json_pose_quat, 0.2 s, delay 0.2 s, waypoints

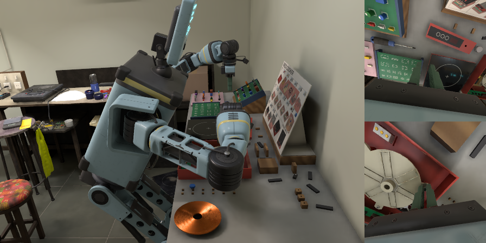R 387 -128 55, 0 0 -100, 75 -66 0, 8. L 408 383 196, 0 0 -100, -1 -100 0, 21. Base. Camera 323 -1150 673, -11 91 -39, 99 9 -7
{"right": {"position": [0.387, -0.128, 0.055], "rotation": [0.000, -0.911, -0.412, -0.001], "gripper": 0.008}, "left": {"position": [0.408, 0.383, 0.196], "rotation": [0.001, 1.000, -0.004, -0.002], "gripper": 0.021}, "base": [0.000, 0.000, 0.000]}

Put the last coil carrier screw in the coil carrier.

{"right": {"position": [0.388, -0.128, 0.052], "rotation": [0.000, -1.000, 0.018, 0.000], "gripper": 0.000}, "left": {"position": [0.409, 0.383, 0.195], "rotation": [0.001, 1.000, -0.004, 0.000]}, "base": [-0.001, 0.000, 0.000]}
